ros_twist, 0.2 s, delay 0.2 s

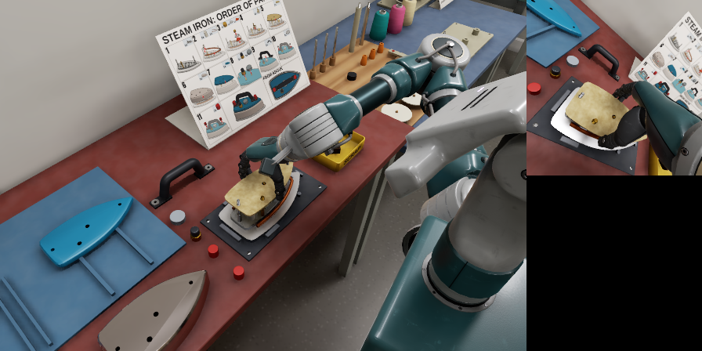R 429 -162 85, 0 1 -100, 99 -14 0, 80, tips 15 -1 125, 24 95 126, 6 94 125, -10 43 56, -22 42 51. Base. Camera 113 308 707, 38 -57 -72, -83 -56 0

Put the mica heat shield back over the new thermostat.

twist: {linear: {x: -0.002, y: 0.002, z: -0.027}, angular: {x: 0.00, y: 0.00, z: 0.00}}
gripper: {position: 0.065}
thumb: {thumb_x: 0.000, thumb_y: 0.000, thumb_z: 0.000}
index: {index_x: 0.000, index_y: 0.000, index_z: 0.000}
middle: {middle_x: 0.000, middle_y: 0.000, middle_z: 0.000}
ring: {ring_x: 0.000, ring_y: 0.000, ring_z: 0.000}
little: {little_x: 0.000, little_y: 0.000, little_z: 0.000}
cmd_vel: {linear: {x: 0.000, y: 0.000}, angular: {z: 0.00}}
